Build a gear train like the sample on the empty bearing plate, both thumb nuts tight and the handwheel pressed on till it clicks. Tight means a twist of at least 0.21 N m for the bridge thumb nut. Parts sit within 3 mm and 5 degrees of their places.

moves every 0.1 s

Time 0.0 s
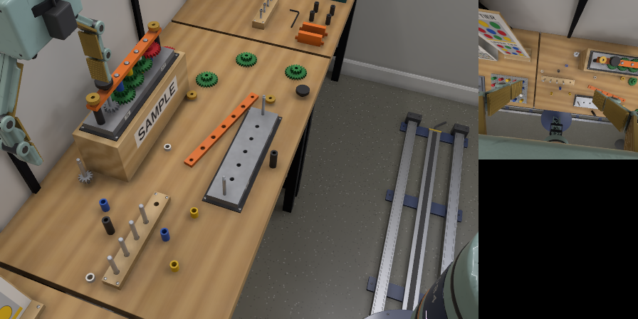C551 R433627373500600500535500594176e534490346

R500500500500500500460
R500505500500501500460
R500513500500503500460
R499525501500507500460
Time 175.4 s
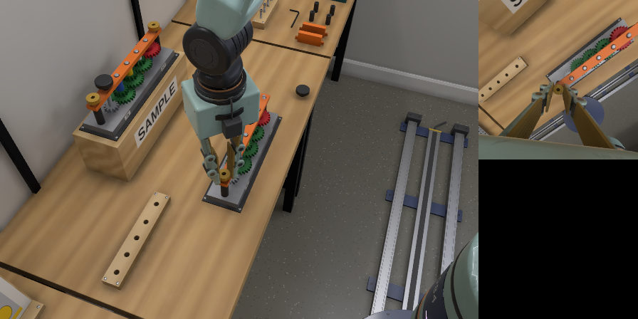C551 R490692396500600502594500533026e531499372

R500500500498541500500
R500500500499542500500
R500500500501542500500
R500500499501541500500
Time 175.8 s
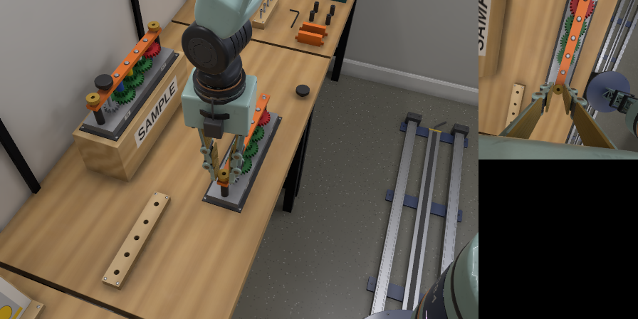C551 R490692396501600501596500471026e531499373

R499500499499541501500
R499500499499541501500
R500500500500541500500
R500500500500540500500
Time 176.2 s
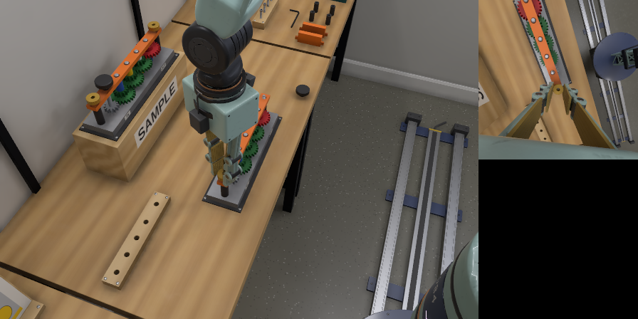C551 R490692396500600500561500421026e531499373

R499500500500540501500
R499500499500541500500
R499500500500541500500
R499500500500541500500
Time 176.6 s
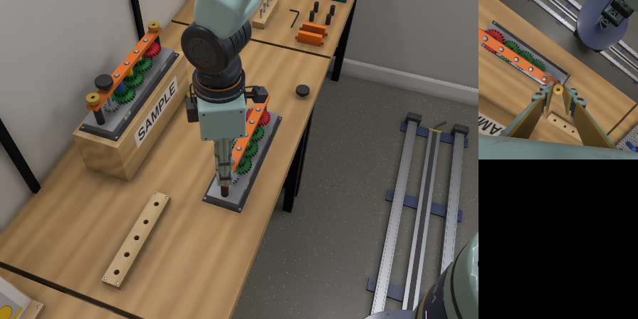C551 R490692396501600500504500400026e531499373

R499500500500538501514
R499500500500524500511
hold
hold
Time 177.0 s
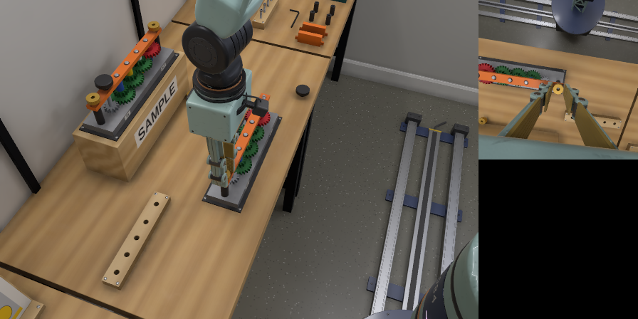C551 R490692396500600500467500406038e531499373

hold
hold
hold
hold
R500500500500483500500
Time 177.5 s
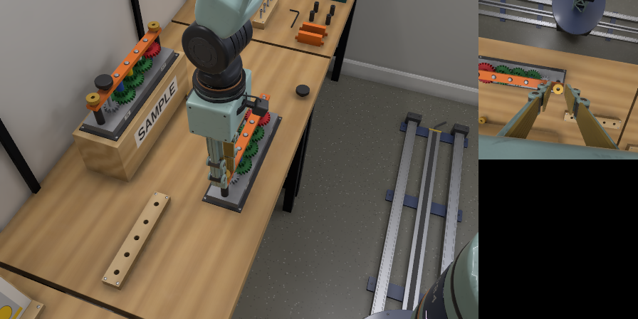C551 R490692396500600500467500405038e531499373

R500500500500466500500
R500500500500459500500
R500500500500458500500
R500500500500458500500
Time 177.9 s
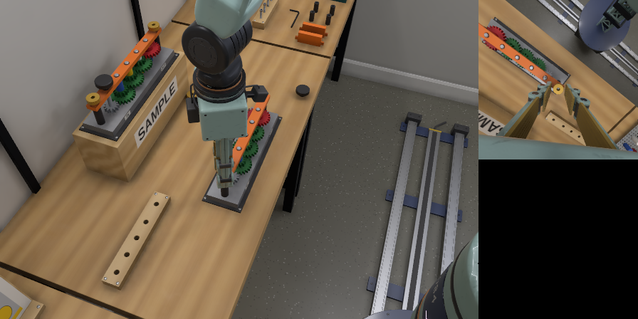C551 R490692396500600500523500403038e531499373

R500500500500459500500
R500500500500459500500
R500500500500459500500
R500500500500459500500
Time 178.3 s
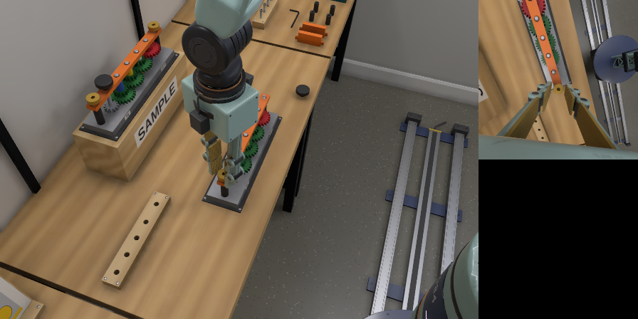C551 R490692396500600500575500434038e531499373

R500500500500459500500
R500500500500459500500
R500500500500459500500
R500500500500459500500
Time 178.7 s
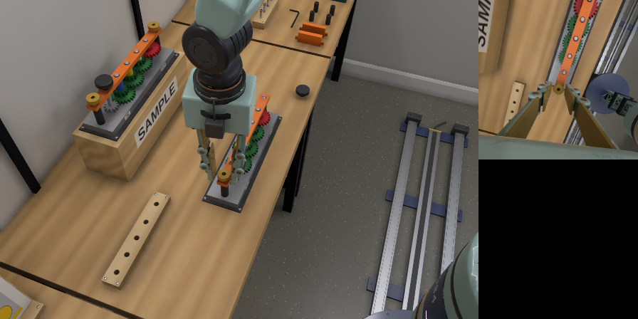C551 R490692396500600500600500490038e531499373

R500500500500459500500
R500500500500459500500
R501500500500458500500
R501500500500458500500
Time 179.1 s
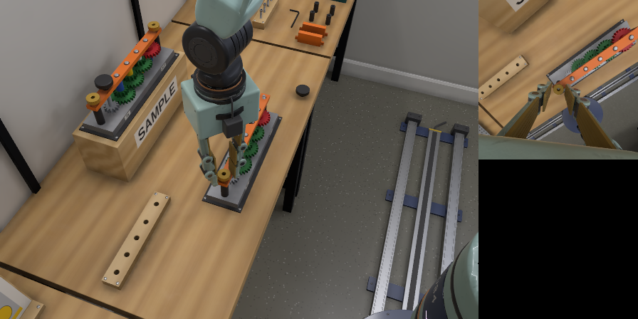C551 R490692396500600500590500543038e531499373

R500500500500459500500
R500500500500459500500
R500500500500459500500
R500500500500459500500
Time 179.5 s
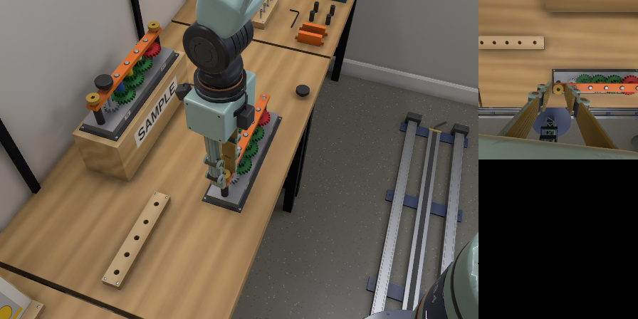C551 R490692396500600500548500588038e531499373

R500500500500459500500
R500500500500459500500
R500500500500459500500
R500500500501459500500
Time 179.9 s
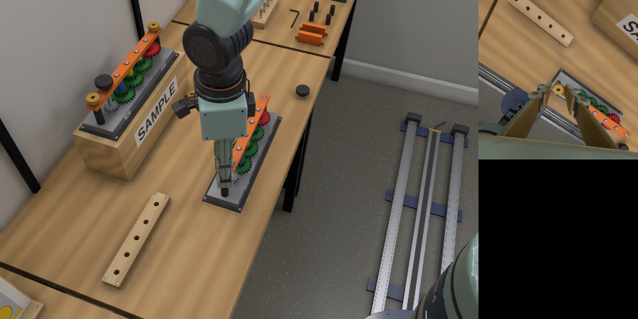C551 R490692396500600500487500599038e531499373

R500500500501459500500
R500500500500459500500
R500500500500459500500
R500500500500459500500
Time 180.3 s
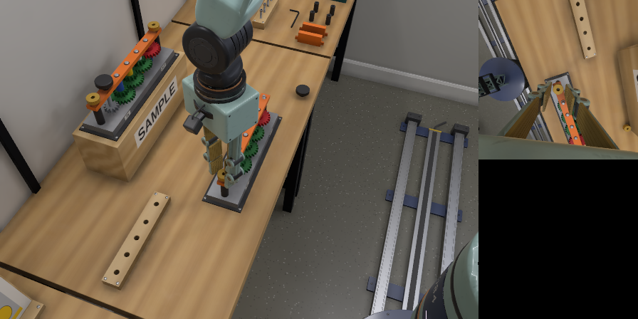C551 R490692396500600500427500568038e531499373

R500500500500459500500
R500500500500459500500
R500500500500459500500
R500500500500459500500
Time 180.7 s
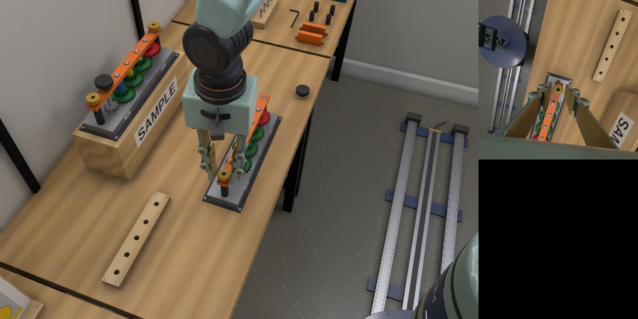C551 R490692396500600500401500512038e531499373

R500500500500459500500
R500500500500459500500
R500500500500459500500
R500500500500459500500
